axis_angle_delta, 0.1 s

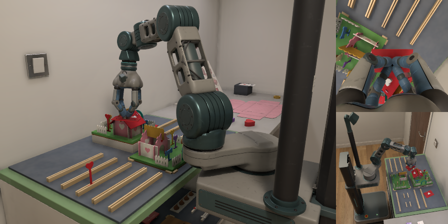R 545 11 181, 0 13 -99, 97 -26 -3, 6, tips 0 -11 155, 12 0 156, 0 14 156, -12 0 156. Base. Camera -152 761 470, 54 -80 -27, -83 -56 0

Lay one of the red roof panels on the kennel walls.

position: -2.5 -4.0 0.2; rotation: 0.69 0.18 -0.71 14.9; gripper: 0.0; thumb: 0.0 2.2 -1.5; index: -3.5 0.0 -2.7; middle: 0.0 -3.4 -2.6; ring: 3.4 0.0 -2.7
base: 0.0 0.0 0.0
